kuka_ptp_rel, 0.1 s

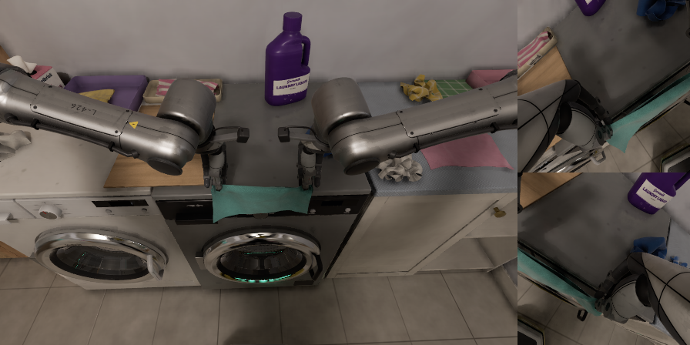R joints 84 57 -90 136 65 -76 100, 500 -111 84, -34 0 -94, 94 0 -34, 0, tips 18 47 132, 24 61 136, 6 59 134, -12 55 131. L joints 85 55 -90 135 66 -76 102, 498 96 83, -35 0 -94, -94 0 35, 0, tips 18 -47 132, 25 -61 135, 6 -60 134, -11 -57 132. Torso joints 700. Base. Head 0 49. Camera 134 0 546, 66 0 -76, 0 -100 0

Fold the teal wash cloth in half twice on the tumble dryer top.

R: PTP_REL {A1 -0.03, A2 0.00, A3 -0.01, A4 -0.07, A5 0.05, A6 0.04, A7 -0.09}
L: PTP_REL {A1 -0.03, A2 -0.06, A3 -0.02, A4 -0.09, A5 -0.03, A6 0.02, A7 -0.03}
